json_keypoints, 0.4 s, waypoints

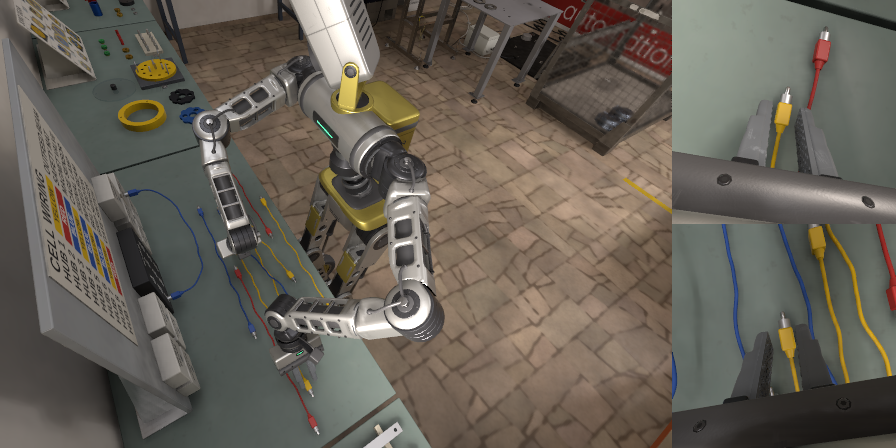R 385 -27 868, 0 -53 -85, -100 0 0, 22. L 384 408 868, 0 53 -85, 100 0 0, 22. Base. Camera 486 563 1743, -37 -47 -80, -84 53 8
{"right": {"points": [384.5, 37.1, 969.6, 405.7, -27.0, 868.2, 363.4, -26.9, 868.1]}, "left": {"points": [384.2, 344.5, 969.4, 405.5, 407.9, 867.5, 363.1, 408.0, 867.5]}, "base": [0.0, 0.0, 0.000]}

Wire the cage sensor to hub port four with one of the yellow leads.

{"right": {"points": [386.3, 29.5, 938.3, 407.1, -34.5, 836.7, 364.7, -34.2, 836.7]}, "left": {"points": [385.1, 351.6, 937.8, 406.7, 415.0, 835.9, 364.3, 415.1, 835.9]}, "base": [0.2, 0.0, 0.000]}
